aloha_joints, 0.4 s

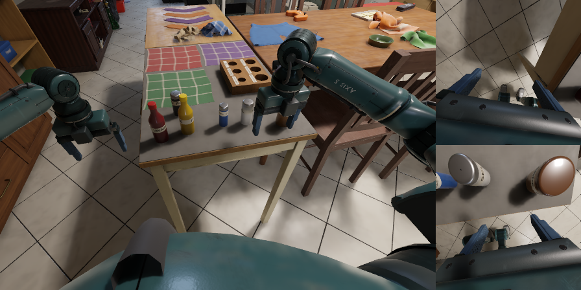R joints 56 52 -49 107 -107 107 -136, 450 -276 811, 4 0 -100, 0 -100 0, 91. L joints 72 33 -73 78 74 -93 42, 543 195 755, 0 0 -100, 0 -100 0, 110. Torso joints 256. Base. Head -16 48. Camera 105 -22 1182, 64 -18 -74, -27 -96 0
[1.249, 0.578, -1.270, 1.365, 1.284, -1.630, 0.739, 1.00, 0.986, 0.909, -0.849, 1.865, -1.875, 1.865, -2.367, 0.83, 0.256, 0.000, 0.000, 0.000, -0.276, 0.837]

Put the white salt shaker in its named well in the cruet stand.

[1.250, 0.578, -1.270, 1.365, 1.284, -1.632, 0.738, 1.00, 1.048, 0.909, -0.893, 1.908, -1.983, 1.738, -2.334, 0.52, 0.255, 0.000, 0.000, 0.000, -0.276, 0.837]
